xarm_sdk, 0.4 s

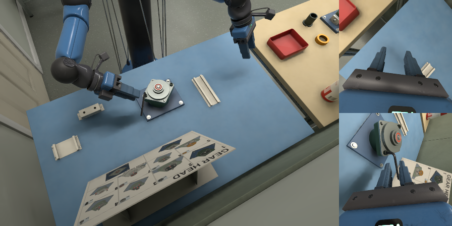R 474 -85 133, 20 78 -59, 22 55 81, 22. L 379 380 146, 35 40 -85, 75 -66 0, 47. Base. Camera 832 -63 763, -38 12 -92, 23 97 3
right.set_servo_cartesian([474.2, -84.6, 133.3, 126.2, -3.6, 162.8])
right.set_gripper_position(199)
left.set_servo_cartesian([379.3, 379.9, 145.7, -179.9, -32.0, 48.3])
left.set_gripper_position(428)
base.move(0.0, 0.0, 0.0)

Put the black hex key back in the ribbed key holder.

right.set_servo_cartesian([477.4, -73.9, 120.8, 119.9, -4.9, 160.0])
left.set_servo_cartesian([379.5, 380.2, 145.4, -179.8, -32.0, 48.3])
